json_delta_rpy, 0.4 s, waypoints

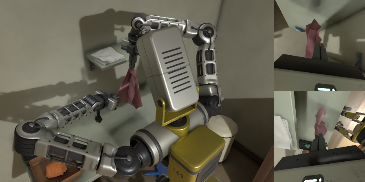R 402 -100 386, 8 11 -99, -93 -36 -11, 2. L 416 -11 226, 31 -82 -47, 95 27 15, 2. Base. Camera -303 468 917, 61 -52 -60, -65 -76 0

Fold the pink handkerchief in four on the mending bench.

{"right": {"position": {"x": -1.8, "y": 1.6, "z": -6.8}, "rotation": {"roll": -5.5, "pitch": -3.7, "yaw": 15.9}, "grip": 0.00}, "left": {"position": {"x": 1.0, "y": 19.9, "z": 7.6}, "rotation": {"roll": 4.4, "pitch": -3.5, "yaw": 1.6}, "grip": 0.00}}
